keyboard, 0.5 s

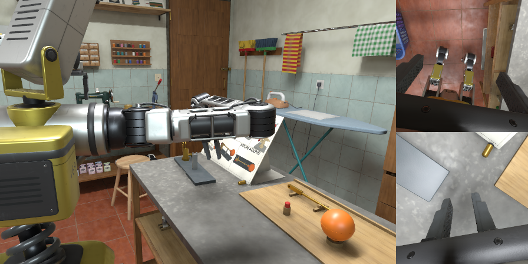R 63 340 935, 23 97 11, 92 -19 -35, 30. L -454 124 928, 0 100 0, 97 0 23, 110. Base. Camera 472, 0 26 97, 100 -1 0

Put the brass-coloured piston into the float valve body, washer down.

R> d47 f36 w15 i14 e27 l5
